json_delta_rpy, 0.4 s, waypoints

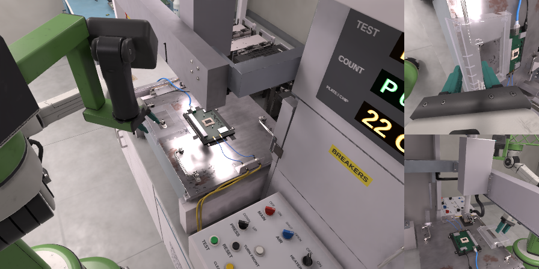R 271 566 58, 36 35 -86, 62 61 50, 46. Camera 672 -125 813, -19 67 -72, 96 29 2

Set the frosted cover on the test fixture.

{"arm": {"position": {"x": 111.3, "y": 59.8, "z": -1.6}, "rotation": {"roll": 2.0, "pitch": -1.9, "yaw": 0.3}, "grip": 0.39}}
